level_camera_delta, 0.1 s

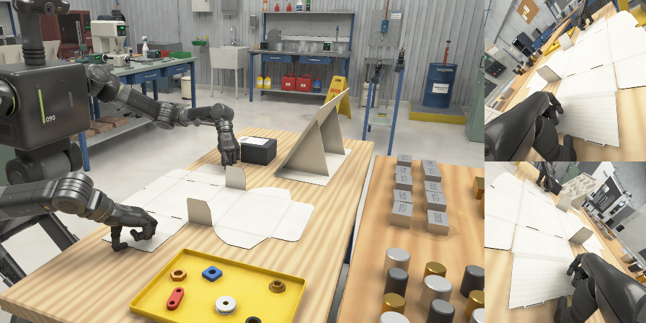R -258 537 811, 10 99 6, 83 -12 54, 26, tips 15 18 107, 17 75 108, 6 43 75, -10 40 67, -21 39 60. L -59 538 1310, 3 99 -11, -22 11 97, 26, tips 15 -18 107, 17 -75 107, 6 -44 74, -10 -40 66, -21 -39 60. Base. Camera 538, 0 36 93, 100 -1 0

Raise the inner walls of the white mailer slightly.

R503486505500500500499t503502499i500500500m500500499r500500500l500500500 L498486494499500500498t503498499i500500500m500500501r500499500l500500500 B500500500
